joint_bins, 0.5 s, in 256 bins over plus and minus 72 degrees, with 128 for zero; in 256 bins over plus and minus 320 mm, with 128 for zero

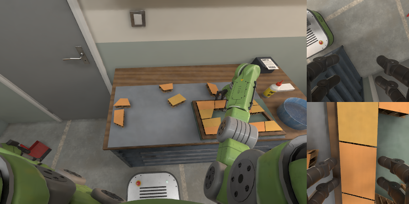R joints 30 6 69 25 136 125 -76, 512 -441 57, 0 0 -100, -100 -5 0, 61, tips 18 -39 147, 18 39 147, -18 39 146, -18 -39 146. L joints 66 -31 87 62 74 -164 -111, 228 525 119, 0 0 -100, 48 87 0, 56, tips 18 36 146, 18 -36 146, -18 -36 147, -18 37 147. Torso joints 762. Base. Head -3 56. Camera 103 -3 716, 56 -3 -83, -5 -100 0

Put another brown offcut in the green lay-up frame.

127 127 135 126 123 135 124 132 128 127 128 128 128 128 128 129 128 128 128 128 128 128 128 128 128 128 128 113 128 128 128 128 128 128 128 128 128 128 128 128 128 128 128 128 128 128
